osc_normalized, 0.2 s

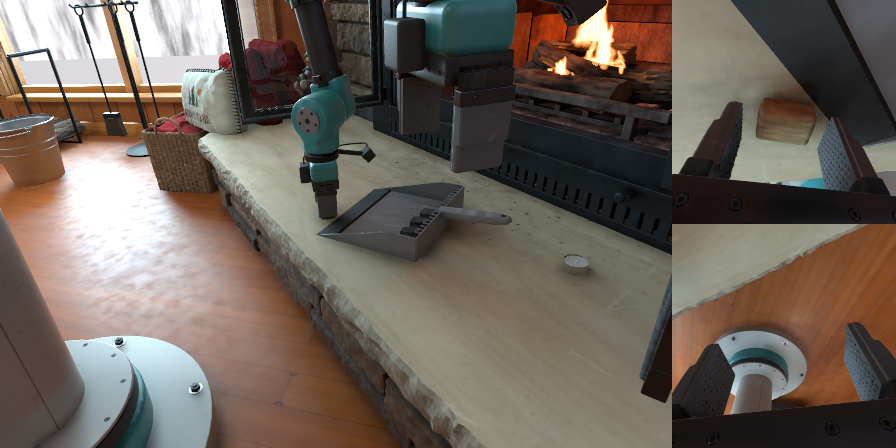R 621 0 575, 0 0 -100, 40 -91 0, 94. L 407 453 285, 0 0 -100, 30 -95 0, 65. Camera 599 -377 695, -18 86 -48, 98 17 -7

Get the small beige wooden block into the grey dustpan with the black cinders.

[0.000, 0.000, 0.000, 0.000, 0.000, 0.000, -1.00, -0.001, -0.002, -0.040, 0.000, 0.000, 0.000, -0.39]
